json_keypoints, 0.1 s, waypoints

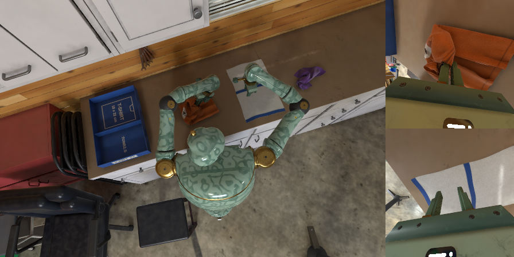R 513 -248 133, 1 0 -100, 99 12 1, 38. L 495 60 84, -14 47 -87, 30 -82 -49, 7. Base. Camera -69 7 1246, 32 8 -94, -7 -99 -11
{"right": {"points": [511.2, -247.4, 253.0, 484.0, -251.1, 132.7, 541.1, -244.0, 133.3]}, "left": {"points": [511.9, 3.1, 188.7, 499.2, 49.1, 77.8, 491.1, 70.7, 90.8]}, "base": [0.0, 0.0, 0.000]}

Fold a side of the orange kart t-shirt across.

{"right": {"points": [509.4, -247.2, 253.2, 484.2, -250.5, 132.5, 540.4, -243.6, 133.9]}, "left": {"points": [512.8, -6.4, 179.2, 501.1, 41.9, 69.2, 493.0, 63.7, 82.9]}, "base": [0.0, 0.1, -0.001]}
